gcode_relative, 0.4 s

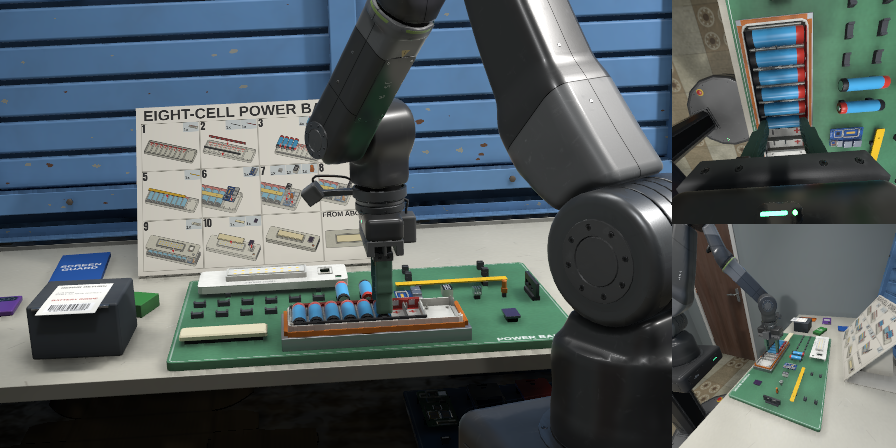R 486 93 62, 0 1 -100, 97 -23 0, 44. Camera -613 470 476, 93 -27 -26, -29 -96 -4

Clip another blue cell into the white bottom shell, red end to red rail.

G91 G1 X39.8 Y6.0 Z22.8 A-0.3 B0.3 C0.0 S72.9
